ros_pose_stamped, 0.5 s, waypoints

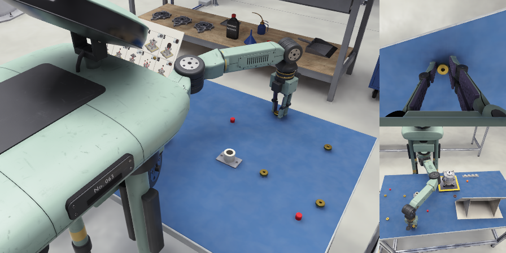R 878 -115 21, 1 0 -100, -27 -96 0, 27. Base. Camera -223 -487 796, 65 46 -61, 58 -82 0
pose: {position: {x: 0.8778, y: -0.1146, z: 0.0211}, orientation: {x: 0.991, y: -0.135, z: 0.004, w: 0.000}}
gripper: {position: 0.0266}
base: {forward: 0.0000, left: 0.0000, turn_left: 0.000}

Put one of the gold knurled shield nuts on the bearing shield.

pose: {position: {x: 0.8774, y: -0.1151, z: 0.0224}, orientation: {x: 0.991, y: -0.135, z: 0.004, w: 0.001}}
gripper: {position: 0.0119}
base: {forward: -0.0003, left: 0.0004, turn_left: 0.001}
